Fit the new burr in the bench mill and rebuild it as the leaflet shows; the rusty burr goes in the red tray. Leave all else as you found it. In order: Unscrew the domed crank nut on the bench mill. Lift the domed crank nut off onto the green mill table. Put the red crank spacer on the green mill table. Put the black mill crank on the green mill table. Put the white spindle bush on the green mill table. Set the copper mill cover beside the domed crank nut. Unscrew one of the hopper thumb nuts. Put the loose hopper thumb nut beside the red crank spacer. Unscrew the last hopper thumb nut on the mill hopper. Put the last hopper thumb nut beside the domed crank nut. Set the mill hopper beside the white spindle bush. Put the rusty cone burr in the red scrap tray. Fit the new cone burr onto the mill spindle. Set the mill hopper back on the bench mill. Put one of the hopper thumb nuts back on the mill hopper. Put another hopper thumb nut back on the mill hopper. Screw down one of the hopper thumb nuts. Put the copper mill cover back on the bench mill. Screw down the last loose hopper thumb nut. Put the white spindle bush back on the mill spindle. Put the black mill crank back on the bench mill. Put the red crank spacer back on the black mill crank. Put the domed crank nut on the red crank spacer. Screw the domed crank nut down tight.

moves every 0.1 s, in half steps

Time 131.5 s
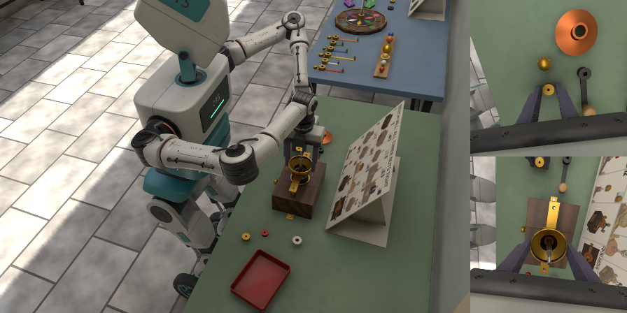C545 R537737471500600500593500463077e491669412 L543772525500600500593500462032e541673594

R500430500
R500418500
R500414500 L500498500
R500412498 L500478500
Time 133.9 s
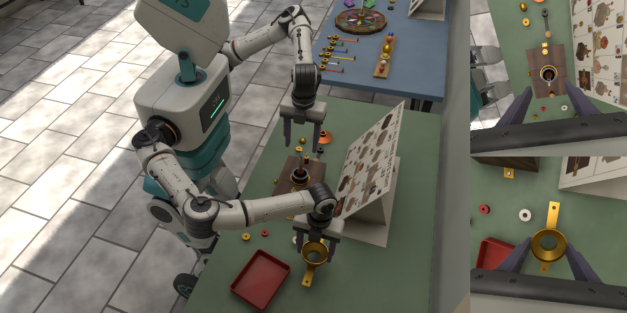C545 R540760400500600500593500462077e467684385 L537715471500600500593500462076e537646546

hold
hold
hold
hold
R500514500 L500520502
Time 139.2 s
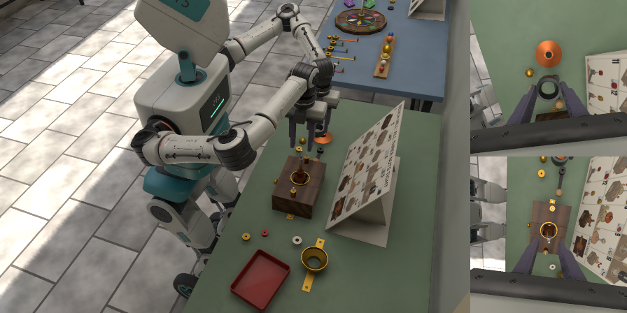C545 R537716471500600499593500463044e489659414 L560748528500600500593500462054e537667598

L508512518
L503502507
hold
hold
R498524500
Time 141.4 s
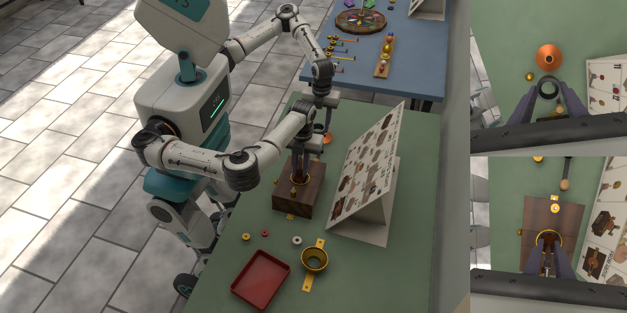C545 R537747472500600500593500463023e492675411 L560749529500600500593500462054e537668600

hold
hold
hold
R500484500
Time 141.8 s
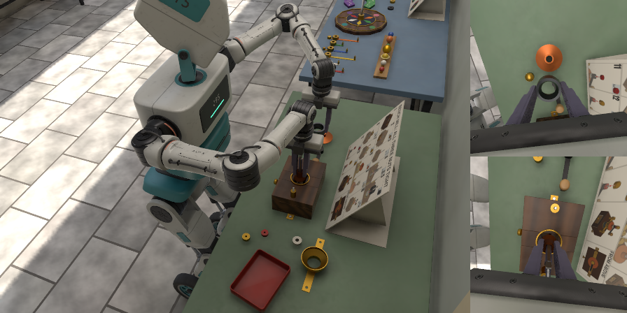C545 R537747471500600500593500463023e492675411 L560749529500600500593500462054e537668600

R500464500
R500444500e494468501
R500428500e493458504
R500418500
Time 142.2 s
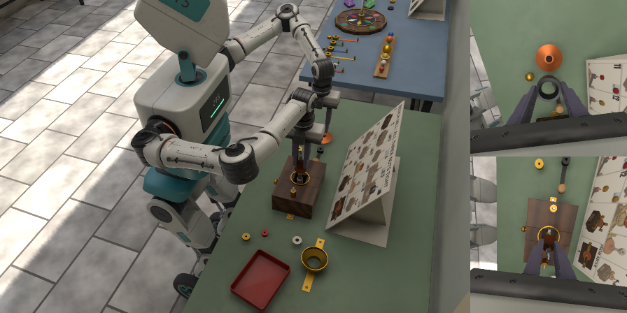C545 R537734471500600500593500463023e491669412 L560749529500600500593500462054e537668600

R500414500
R500412500
R498412500
R497420495
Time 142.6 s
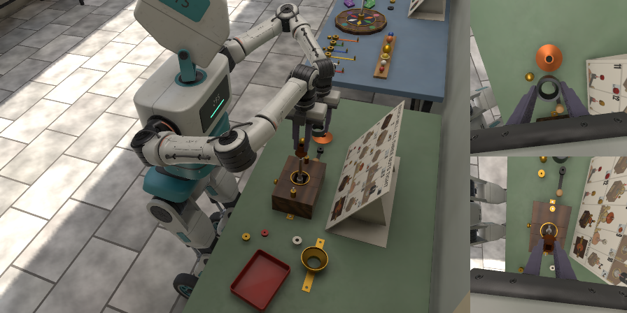C545 R537715471500600500593500463023e489660414 L560749529500600500593500462054e537668600

R493436486
R482476465500504500500
R471514442500506500500
R463538423500508500500
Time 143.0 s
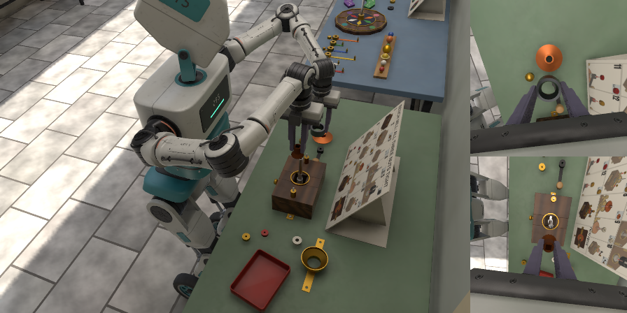C545 R532712462501600500592499460023e484658408 L560749529500600500593500462054e537668600

R461546415500508502500
R457550414500508502500
R457552414500508502500e436528430
R457550412500508502500
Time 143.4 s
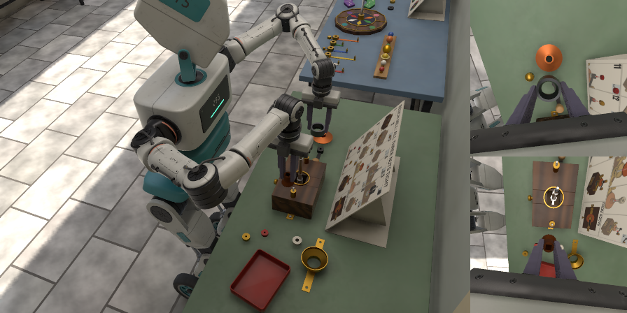C545 R523723443500600500589500454023e472664391 L560749529500600500593500462054e537668600

R455550411500508502500
R457550414500508500500
R457550414500510500500
R457548412500510502500
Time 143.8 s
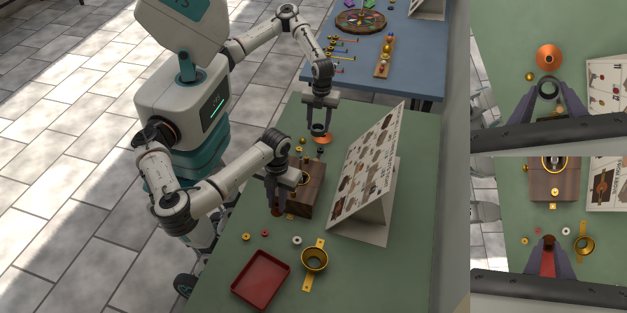C545 R513734423500600501586500448023e455672379 L560749529500600500593500462054e537668600

R457550412500508502500
R457550414498508500500e422524475
R457550414498508500500e422520482
R460552419500508500500
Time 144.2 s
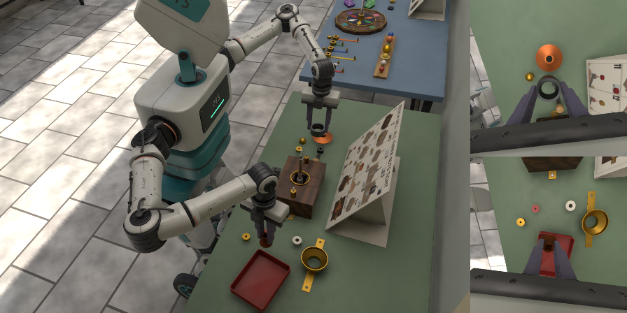C545 R504746404500600500582500443023e437678373 L560749529500600500593500462054e537668600

R464556426500508500500
R477554451
R489544479
R497524495
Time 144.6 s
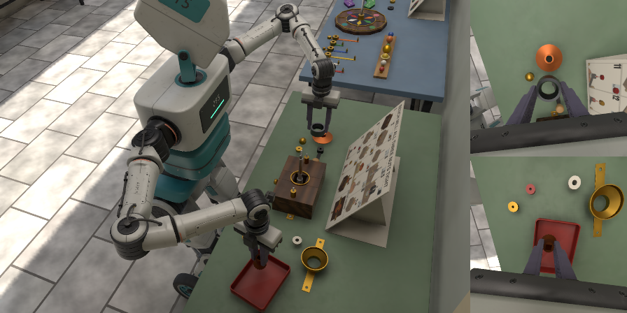C545 R499757395500600500581500441023e428683372 L560749529500600500593500462054e537668600

hold
hold
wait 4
R502498500
hold
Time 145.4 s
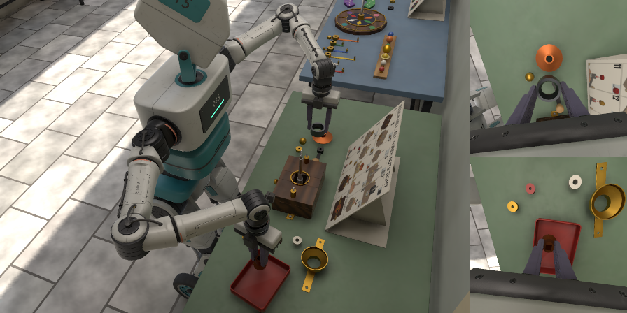C545 R499757396500600500581500441023e428684372 L560749529500600500593500462054e537668600

hold
hold
R500516502
R501532504
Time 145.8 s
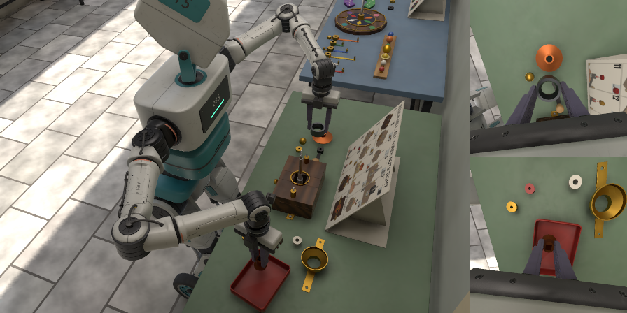C545 R500759396500600500581500441023e428684372 L560749529500600500593500462054e537668600

R500538502
R500534500
R500526500
R500518500500500500514
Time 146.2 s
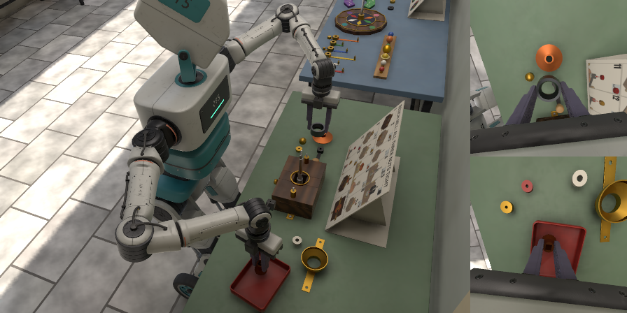C545 R500766396500600500581500441023e429686372 L560749529500600500593500462054e537668600

R500510500
hold
hold
hold
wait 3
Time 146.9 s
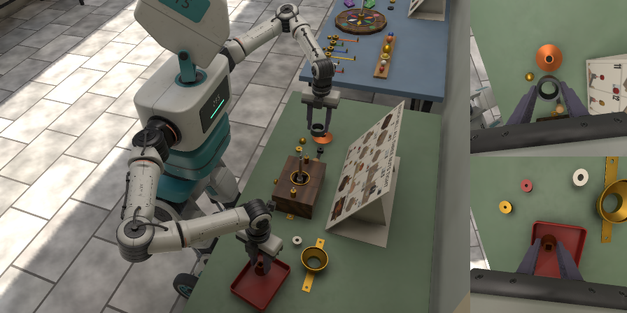C545 R500767396500600500581500441037e430687372 L560749529500600500593500462054e537668600

R498476500
R503452497500502500500
R518448484505512497500
R536458467510524492508e500488500
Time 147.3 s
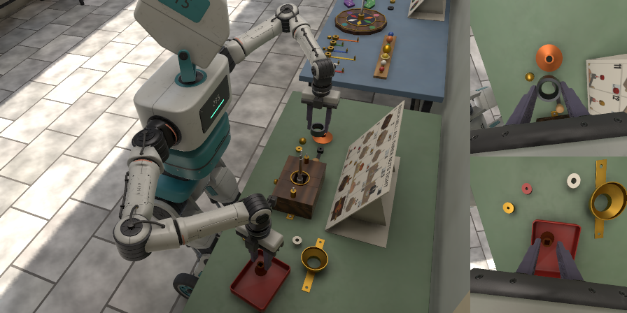C545 R501759394501600501578500438037e429685372 L560749529500600500593500462054e537668600

R556478445513538487500e502494500
R574496429517550481500e510502500
R583504419516554477500e512506501
R586502415514554475500
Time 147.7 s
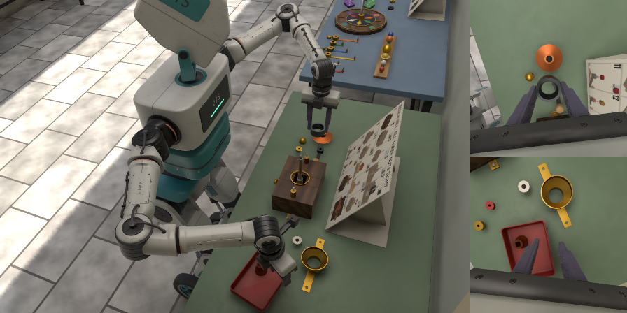C545 R516756380516598510553501415045e431684372 L560749529500600500593500462054e537668600

R584502415510554474500
R586502415506556473500
R587502411504556472500
R585500409501554469500
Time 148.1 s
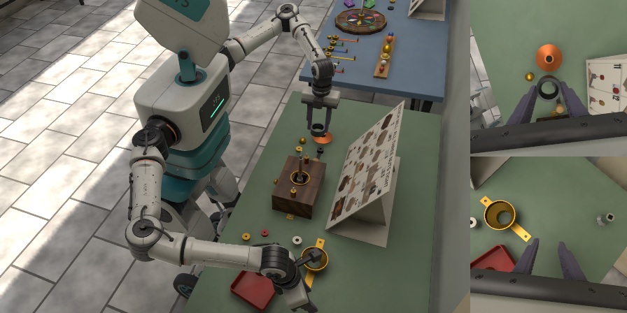C545 R535757361538592506514501401045e436687373 L560749529500600500593500462054e537668600

R583500409497556469500
R583500409495556470500
R581498408492554471500e549504511
R576498411492552473500
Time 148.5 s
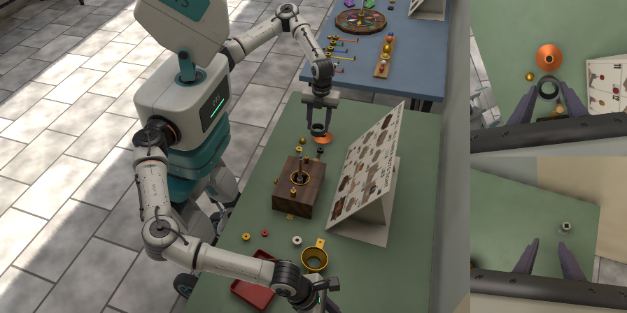C545 R553757341555582485473500404045e445689375 L560749529500600500593500462054e537668600

R560496428490542479500
R542500452491528486500
R522498474494514490500
hold
